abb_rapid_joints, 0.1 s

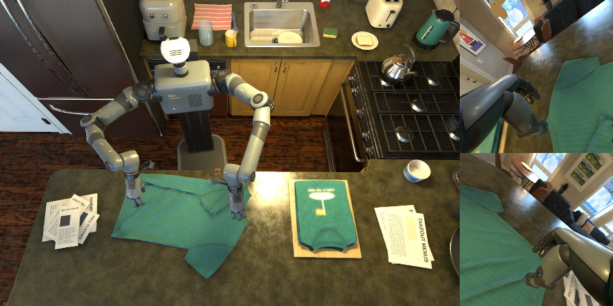R joints 47 72 -29 102 -120 80 -137, 595 -255 179, 0 0 -100, 99 -17 0, 47, tips 17 15 124, 26 79 125, 6 79 124, -13 40 67. L joints 103 57 -104 68 -87 50 -139, 717 178 178, 0 0 -100, -100 -8 0, 48, tips 17 -15 123, 26 -79 125, 6 -79 124, -15 -78 121. Torso joints 690. Base. Camera 1069 128 1459, -45 5 -89, 13 99 -1
T_ROB_R: MoveAbsJ [47.4,71.8,-29.5,101.6,-120.3,79.9,-136.6], vmax, fine, tool0;
T_ROB_R: g_MoveTo 47.1;
T_ROB_R: Set_thumb [17.0,15.2,123.7];
T_ROB_R: Set_index [26.4,78.8,125.0];
T_ROB_R: Set_middle [5.6,78.9,124.2];
T_ROB_R: Set_ring [-13.1,40.5,66.9];
T_ROB_L: MoveAbsJ [102.6,56.8,-104.3,68.4,-86.8,49.6,-139.5], vmax, fine, tool0;
T_ROB_L: g_MoveTo 47.7;
T_ROB_L: Set_thumb [16.7,-14.6,123.1];
T_ROB_L: Set_index [26.4,-78.7,124.6];
T_ROB_L: Set_middle [5.6,-79.0,124.2];
T_ROB_L: Set_ring [-15.4,-78.3,120.6];
Set_torso [690.5];
Set_base [0.0,0.0,0.0];

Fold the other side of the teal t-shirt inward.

T_ROB_R: MoveAbsJ [47.5,71.4,-29.7,100.4,-120.3,79.5,-137.3], vmax, fine, tool0;
T_ROB_R: g_MoveTo 47.4;
T_ROB_R: Set_thumb [16.9,15.3,123.7];
T_ROB_R: Set_index [26.2,79.0,124.5];
T_ROB_R: Set_middle [5.6,79.0,124.2];
T_ROB_R: Set_ring [-13.4,40.1,66.2];
T_ROB_L: MoveAbsJ [102.1,55.5,-104.1,66.5,-86.3,49.7,-140.2], vmax, fine, tool0;
T_ROB_L: g_MoveTo 47.9;
T_ROB_L: Set_thumb [17.2,-14.4,123.2];
T_ROB_L: Set_index [26.4,-78.1,124.6];
T_ROB_L: Set_middle [5.6,-78.9,124.3];
T_ROB_L: Set_ring [-15.5,-78.4,120.5];
Set_base [31.7,-0.7,-2.8];
